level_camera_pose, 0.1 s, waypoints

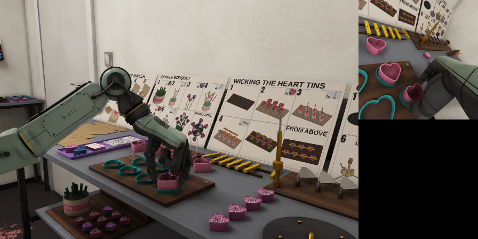R -26 283 727, -1 100 0, 99 1 -15, 31, tips 19 21 149, 19 88 150, 8 54 76, -13 52 68. Base. Camera 329, 0 19 98, 100 0 0
R493571432499600500599501485031t500500500i500500500m500500500r500500500 B500500500

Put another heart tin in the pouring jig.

R494570432500600500599500486016t500512498i501490498m500499501
